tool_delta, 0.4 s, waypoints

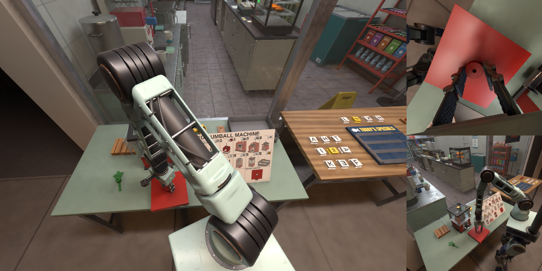R -179 768 323, -1 100 0, -84 -1 55, 39. Base. Camera 823, 0 75 66, 100 0 0

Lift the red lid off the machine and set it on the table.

R500500502500500500517 B500500500
